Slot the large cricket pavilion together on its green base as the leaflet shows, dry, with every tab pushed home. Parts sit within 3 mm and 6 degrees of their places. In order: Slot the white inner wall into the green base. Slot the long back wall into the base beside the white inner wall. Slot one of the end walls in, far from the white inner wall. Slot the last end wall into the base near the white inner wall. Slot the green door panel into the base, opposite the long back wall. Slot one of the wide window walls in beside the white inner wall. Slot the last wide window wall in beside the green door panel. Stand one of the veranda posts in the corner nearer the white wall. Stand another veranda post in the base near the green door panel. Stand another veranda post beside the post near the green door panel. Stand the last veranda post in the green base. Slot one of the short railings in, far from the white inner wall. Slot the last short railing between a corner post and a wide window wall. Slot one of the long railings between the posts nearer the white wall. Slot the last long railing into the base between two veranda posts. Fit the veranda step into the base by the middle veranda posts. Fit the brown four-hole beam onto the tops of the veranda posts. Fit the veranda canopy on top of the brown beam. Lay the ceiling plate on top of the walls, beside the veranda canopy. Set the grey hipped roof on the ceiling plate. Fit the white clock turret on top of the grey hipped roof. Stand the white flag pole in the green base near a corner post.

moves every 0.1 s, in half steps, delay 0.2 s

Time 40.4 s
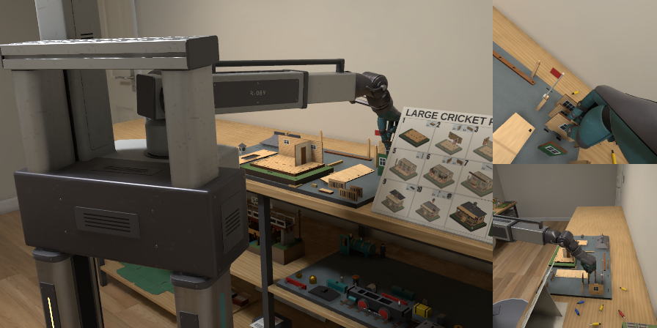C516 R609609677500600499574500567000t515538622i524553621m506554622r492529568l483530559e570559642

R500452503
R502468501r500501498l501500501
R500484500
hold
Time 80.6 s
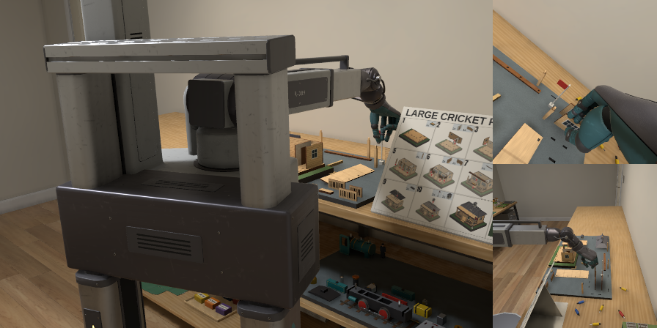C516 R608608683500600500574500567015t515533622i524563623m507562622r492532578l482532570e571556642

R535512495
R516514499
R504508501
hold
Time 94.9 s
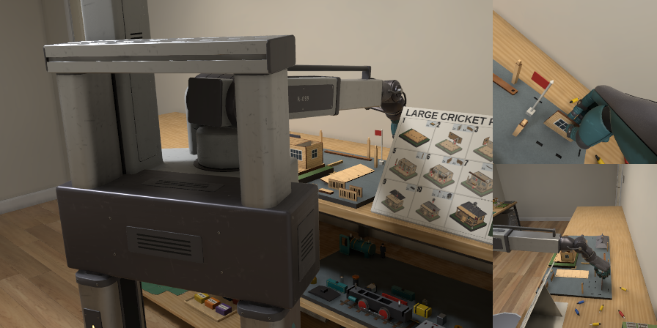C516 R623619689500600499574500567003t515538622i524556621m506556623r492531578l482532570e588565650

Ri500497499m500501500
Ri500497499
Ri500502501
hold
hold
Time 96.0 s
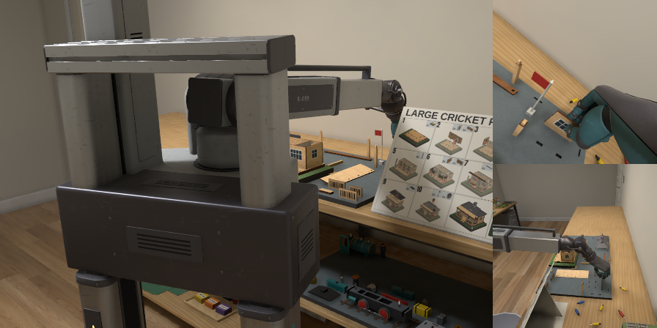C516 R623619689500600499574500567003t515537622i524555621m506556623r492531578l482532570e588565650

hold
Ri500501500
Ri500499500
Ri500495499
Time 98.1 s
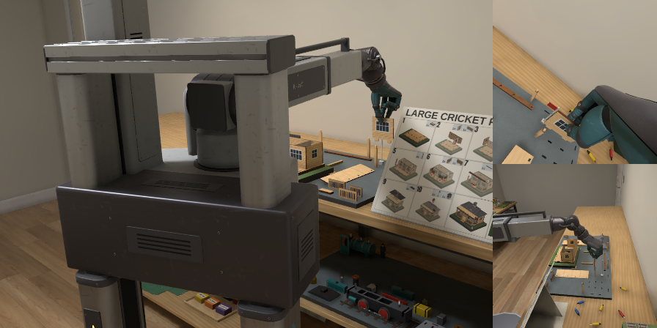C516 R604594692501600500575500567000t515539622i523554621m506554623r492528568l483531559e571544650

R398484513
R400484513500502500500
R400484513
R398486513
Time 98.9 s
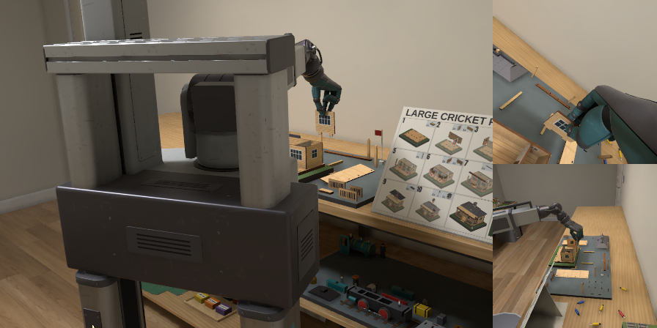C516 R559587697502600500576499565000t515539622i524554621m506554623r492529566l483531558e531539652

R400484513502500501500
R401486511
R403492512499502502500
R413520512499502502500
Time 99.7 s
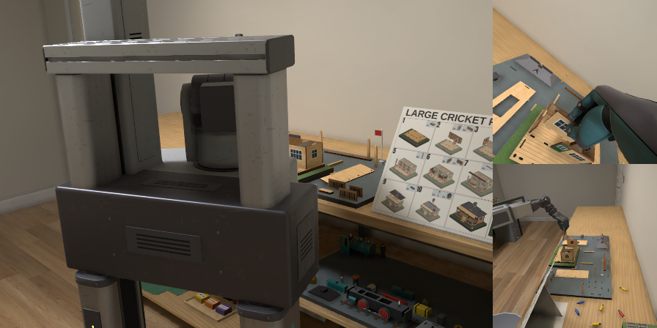C516 R517587702502600500578498563000t515539622i524554621m506554623r492529566l483531558e496539656

R503560500
R503542500
R503524500
R503510500
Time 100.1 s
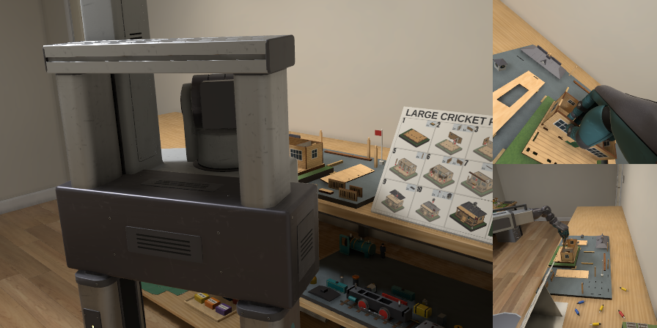C516 R515604702502600500577499563000t515539622i524554621m506554623r492529566l483531558e494553657

hold
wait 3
R504500501
hold
R504500501
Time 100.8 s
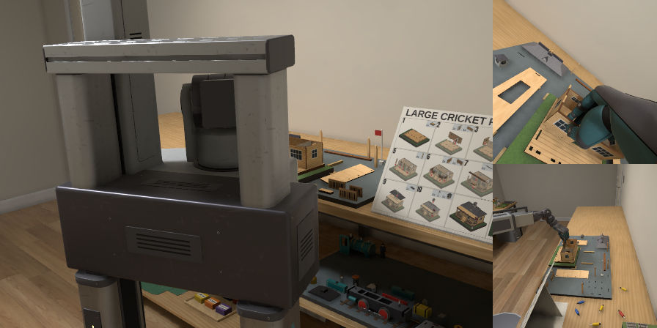C516 R515607702501600500577499563000t515539622i524554621m506554623r492529566l483531558e495556656

hold
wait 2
R507500500500496500500
R510502502502490501500
R512504504502490501500
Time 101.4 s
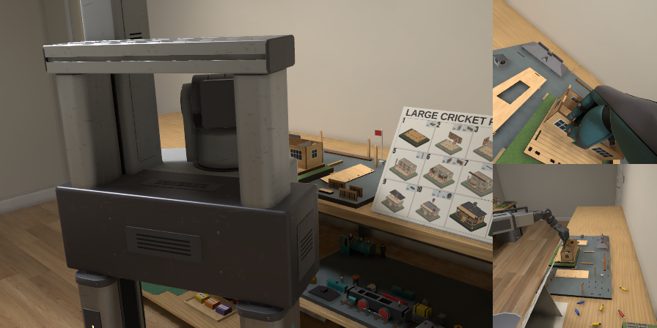C516 R515607702501600500577499563000t515539622i524554621m506554623r492529566l483531558e495556657

R509504501
hold
R502502501
R502504501
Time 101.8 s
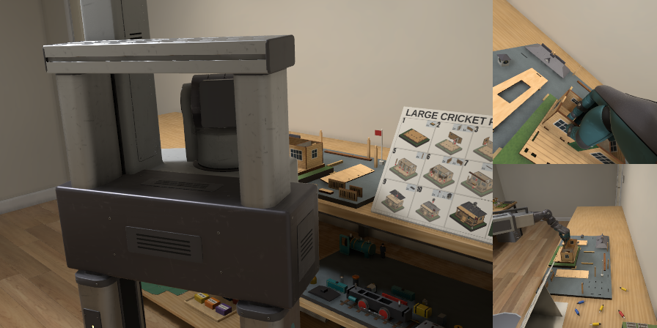C516 R517608703501600501574498568000t515539622i524554621m506554623r492529566l483531558e497556656

R502508501
R503508500
R503508500
R503508500
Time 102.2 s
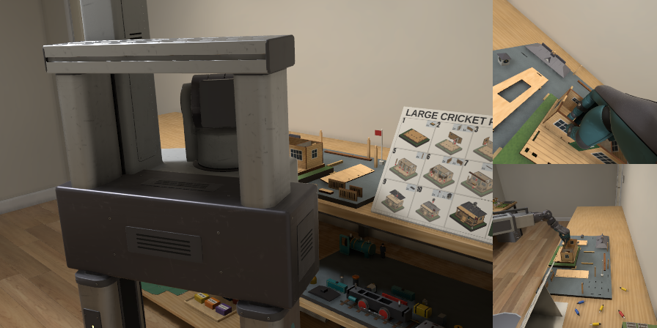C516 R517609703501600501574498568000t515539622i524554621m506554623r492529566l483531558e497557656

R502510501
R502508501
R503504500
hold
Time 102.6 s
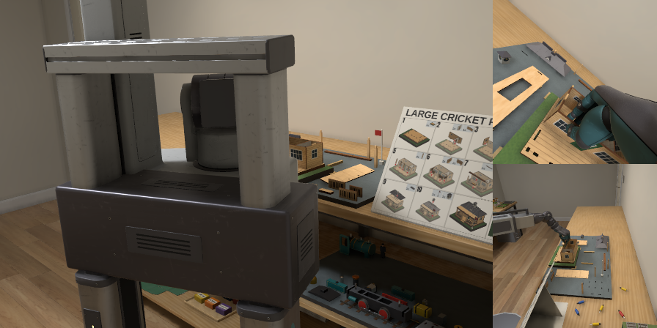C516 R517611703501600501574498568000t515539622i524554621m506554623r492529566l483531558e497559656

hold
Rt500505498i499498499m500498499
Rt500501500i500499500m500499500r500500499
Rt500499500i500501500m500501500r500500501l499500500
Rr499500500l499500500
Rt500499500i500501501m500501500r500500499l501500500
Ri500501501m500502500r500500499l501500500
Rt500496500i500504501m500504500
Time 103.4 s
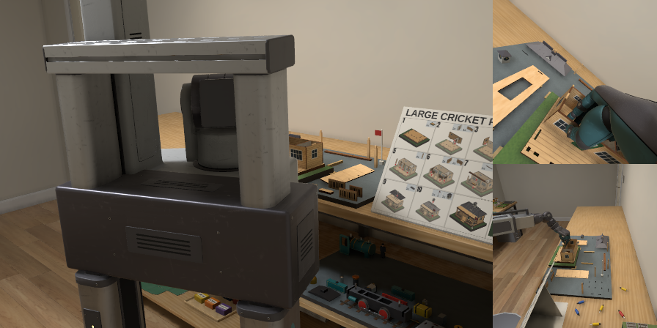C516 R517612703501600501574498568003t515537622i524555621m506555623r491529567l482531558e497559656

Rt500494500i500508502m500507500r500500503l500499504
Rt500496500r500500505l500500504
Rt500499500i500504501r500500506l500501508
Ri500501500r500500505l500501505
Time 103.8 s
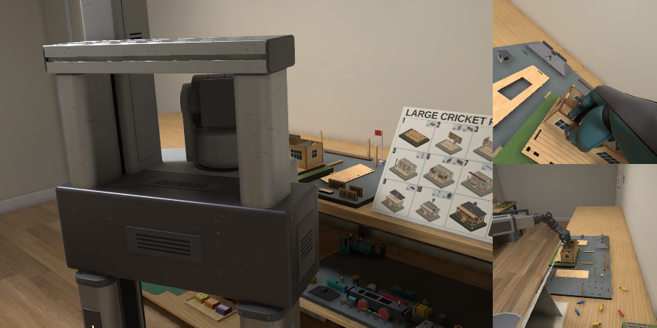C516 R517612703501600501574498568013t515533622i524561623m506561623r492529568l483531560e497559656

Rr500501503
R502496501r500501503l500501502
R502484501l500501502
R503476500r499502503l500501505
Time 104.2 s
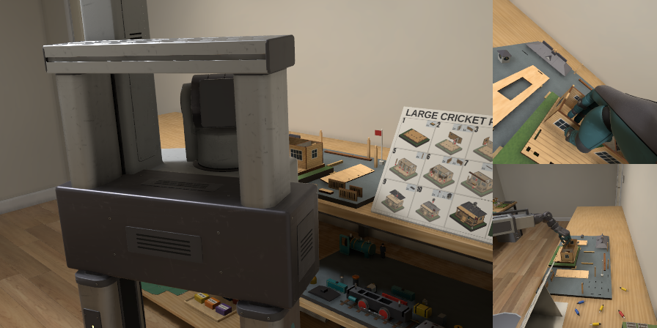C516 R517612703501600501574498568015t515532622i524563623m506563623r492530575l482531566e497559656

R503476500
R502482501r500501501
R502490501
hold
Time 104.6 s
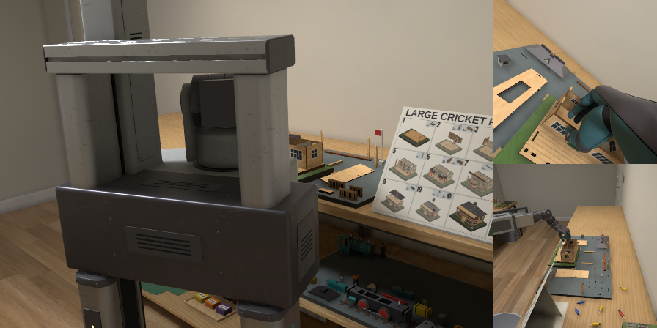C516 R517607703501600501574498568015t515532622i524563623m506563623r491532578l482532570e497556656

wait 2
Rt500497501i500504501m500498499
Rt499486503i498517501m499490493
Rt500471503i496529499m499481483
Rt501467500i493533496m499481476
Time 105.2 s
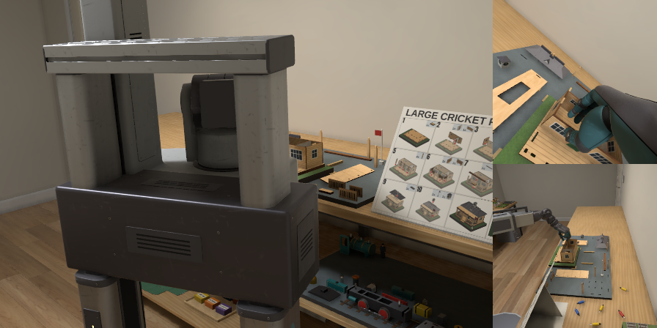C516 R517606703501600501574498568018t515531622i524566623m506561622r492532578l482532570e497555656

Rt501472497i494524495m501486477
R503500500m501492484
Ri498504498
Rm500498494
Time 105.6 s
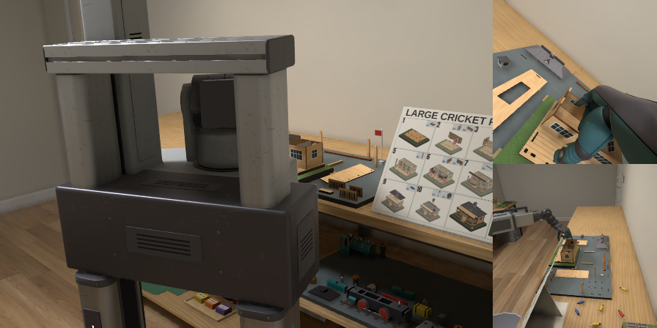C516 R517606703501600501574498568060t515495623i517601619m506539595r492532578l482532570e497555656

hold
R504490501m500500497
R506478499499502502500t500501500i500499501
R527472490499510502500t500502500
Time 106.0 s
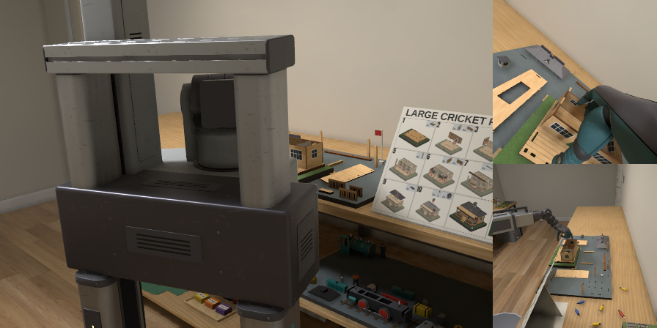C516 R517606703501600501574498568064t515491622i516603618m506536588r492532578l482532570e497555656

R551474480500520500500t500508501i500493502m500499498r500499498l500500499
R570486471500530500500t500502500i500499500m501500500r500500499l500500501
R579498468500536500500t500504500i500497501l500500501
R585504467500536500500t500503499i500496501m500500501
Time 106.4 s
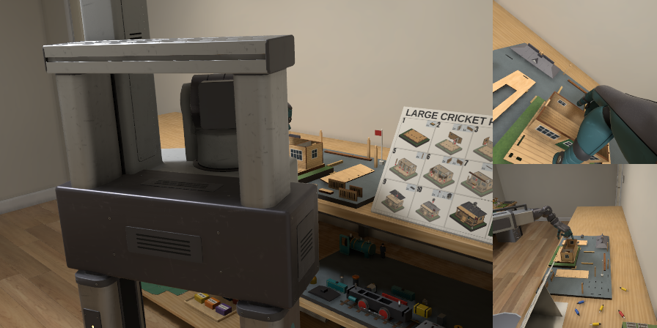C516 R524601700501600501581499559057t515495622i516599620m506536586r492531578l482532570e501550655

R585506467498536499500t500504500i500493502
R585506467498538499500t500504500i500493502
R585506467500538500500t499505500i499494501
R585506467500536500500i499498501
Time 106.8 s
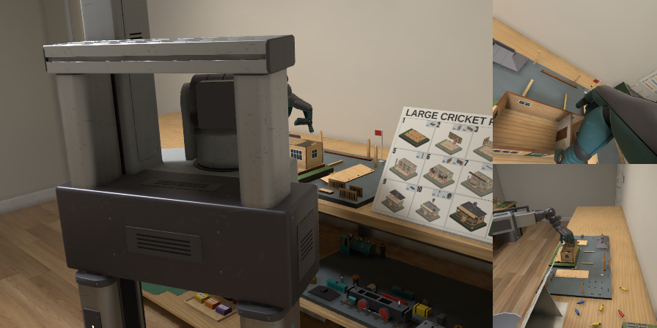C516 R542601692500600501594499535051t515499622i516594621m506536587r492532578l482532570e511550654

R582506467498536499500t500505500i500497501
R583506466498538499500t500507500i500495501
R583506466498538499500t500504500i500496501
R583508466498536499500t500506500i500495501
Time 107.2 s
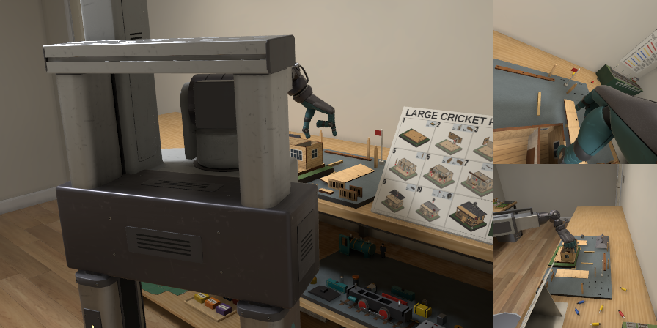C516 R560602685500600501600500508043t515504622i515589622m506536587r492532578l482532570e523551654

R582508467498534499500t500507500i500494500
R582506467500536500500t500508500
R583504466500538500500t500507500i500495500
R582506467498536499500t500506500i500494500
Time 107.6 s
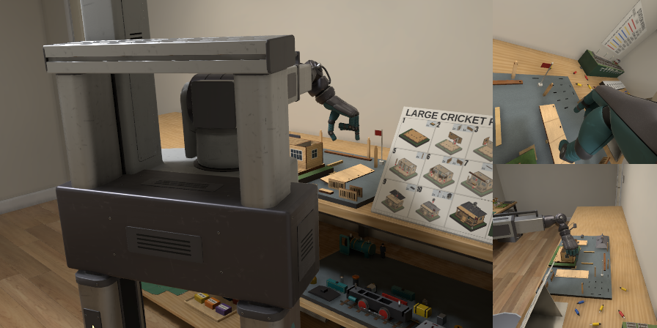C516 R578604677500600500598500480031t515512622i515582623m506536587r492532578l482532570e538553655

R584506468498536499500t500505500i499493500
R582506467498536499500t500506500
R580504466500536500500t500506500i500495500
R579504468500534500500t500506500i500496500
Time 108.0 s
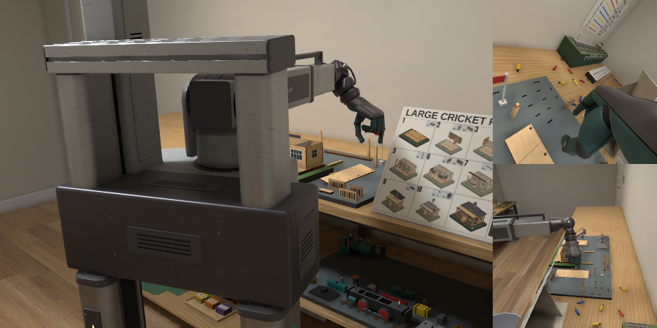C516 R596605669500600500588500453020t515520622i515575623m506536587r492532578l482532570e555554657

R575506470498532499500t500503500i500496500
R561518477498526499500t500504500i500496500
R543532484500520500500t500504500i500496500
R524532490t500505500i500495500
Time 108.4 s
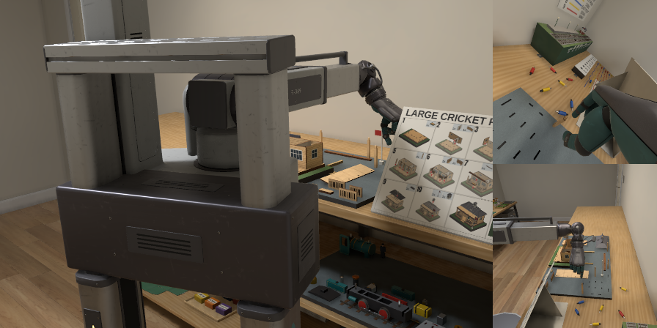C516 R613607662500600500574500432012t515526622i515570623m506536587r492532578l482532570e573555657

R510526497498504499500t501506498i501494499m500500499r500499499l501500500
R503514500t500501500i500499500m500501500r500499500
Rt500502499i500498500
Rt500508497i501492498m500499497r500499497l501500498
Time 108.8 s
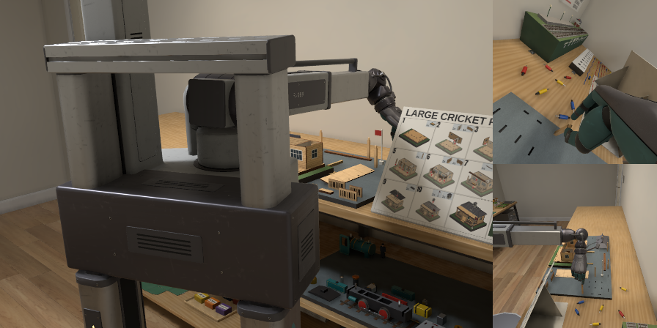C516 R617613660500600500569499427003t515532621i516563622m506536586r492531578l482532570e580560658

Rt500499500i500501500m500499500r500500499l500500501
Ri500503500m500500501
Ri499505501
hold
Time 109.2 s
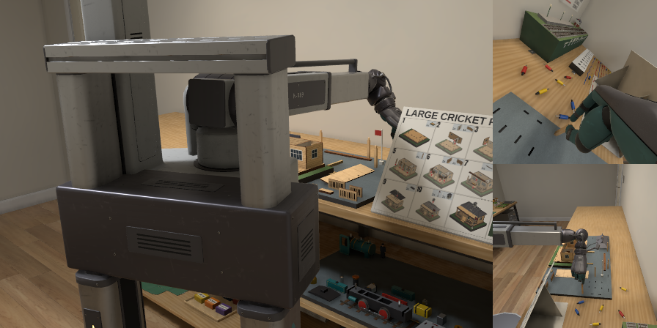C516 R617613660501600500569499427000t515534621i516561622m506536586r492531577l482532570e580561658

R499500502
hold
hold
hold
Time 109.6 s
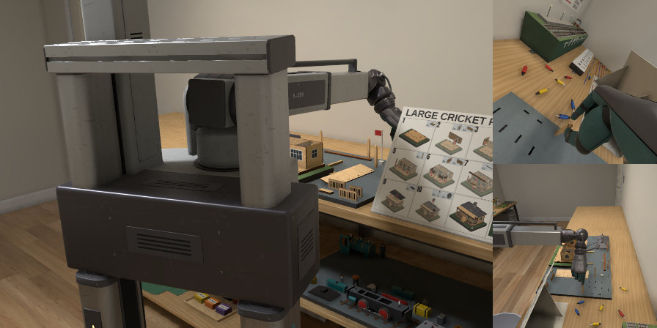C516 R617613660501600500569499427004t515531622i515564623m506536587r492531578l482532570e580561658

R500510497
R499518494t500501501i500499500
R499524494t500501500i500499500
R499526494499500502500t501506499i501495499m500500499r500500499l501500499
R500522497t500502500i500499500m500501500r499500500l500501500
